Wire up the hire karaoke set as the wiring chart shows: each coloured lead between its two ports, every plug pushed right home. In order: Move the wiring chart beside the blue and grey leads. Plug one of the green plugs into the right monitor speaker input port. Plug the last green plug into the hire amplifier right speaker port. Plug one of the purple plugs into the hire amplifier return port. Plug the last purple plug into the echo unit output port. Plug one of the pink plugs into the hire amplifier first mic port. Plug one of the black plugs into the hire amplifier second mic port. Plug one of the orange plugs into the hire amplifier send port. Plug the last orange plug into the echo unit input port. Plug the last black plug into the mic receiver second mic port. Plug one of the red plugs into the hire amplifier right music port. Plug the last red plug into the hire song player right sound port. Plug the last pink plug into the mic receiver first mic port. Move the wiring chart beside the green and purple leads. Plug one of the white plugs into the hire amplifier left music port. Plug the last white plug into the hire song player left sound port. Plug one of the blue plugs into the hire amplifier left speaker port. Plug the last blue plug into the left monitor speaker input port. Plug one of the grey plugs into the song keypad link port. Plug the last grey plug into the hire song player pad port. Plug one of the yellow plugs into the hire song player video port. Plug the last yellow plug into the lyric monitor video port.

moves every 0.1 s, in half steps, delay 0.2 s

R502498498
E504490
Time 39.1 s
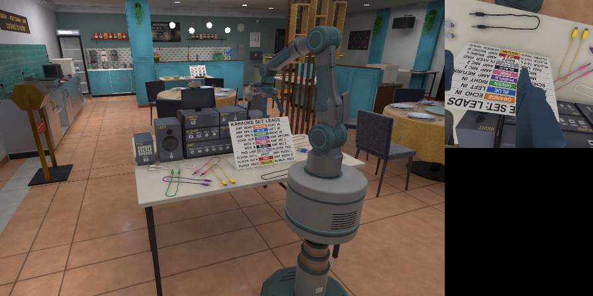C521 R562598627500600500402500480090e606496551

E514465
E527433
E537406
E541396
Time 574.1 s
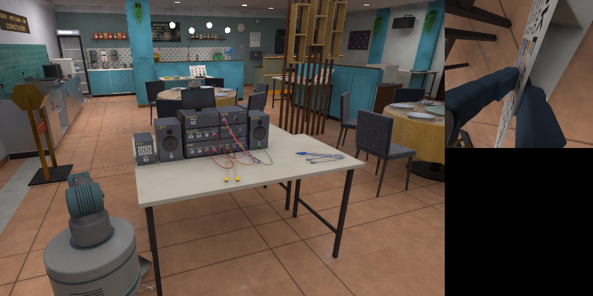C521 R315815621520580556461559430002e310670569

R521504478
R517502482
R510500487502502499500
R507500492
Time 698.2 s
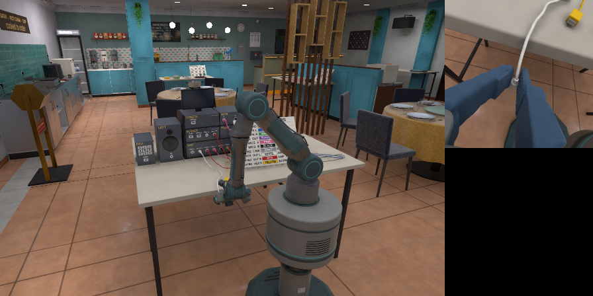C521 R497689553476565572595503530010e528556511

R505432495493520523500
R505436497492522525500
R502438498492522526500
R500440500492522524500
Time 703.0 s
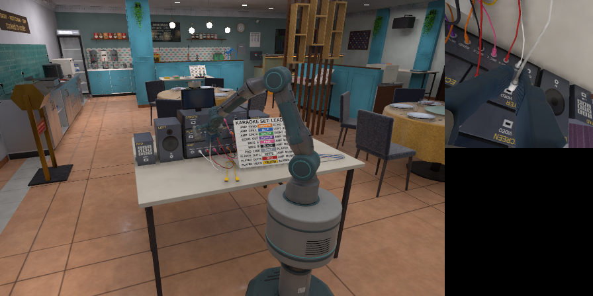C521 R479637634480577561409510459010e561536553

R504514565496510509500
R503520574
R501522577
R498522569502500501500
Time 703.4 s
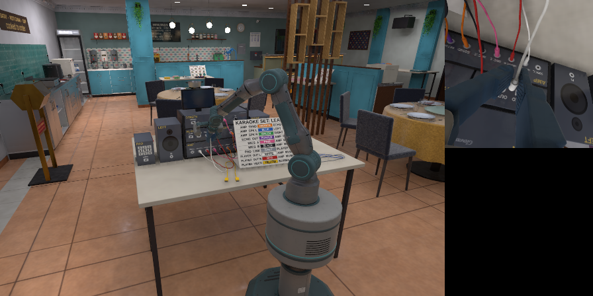C521 R479639646480578560405500468010e558538559

R497516558
R499506534
R501498511
hold
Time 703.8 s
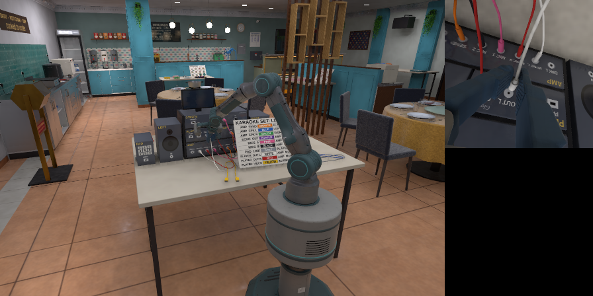C521 R478644660480578560405500469010e553543568

hold
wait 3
R503496497
hold
hold
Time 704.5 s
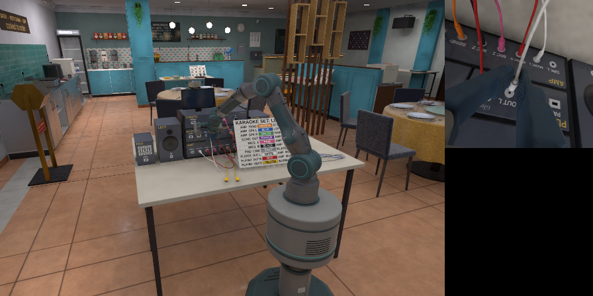C521 R478644660480577560405500468010e553544569

hold
R497498509
R494500519
R495500515
hold
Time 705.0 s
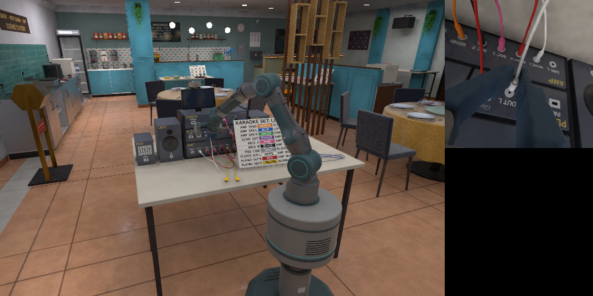C521 R478644661480577560405500468010e552544569

hold
R503496499
hold
R501496503
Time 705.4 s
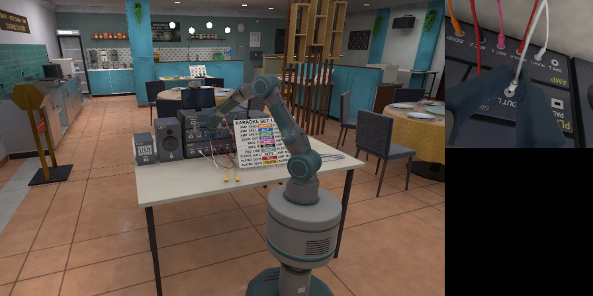C521 R477644663480577560405500468010e552545570

R503494505
R502492507502502501500
R502494507
R501494504
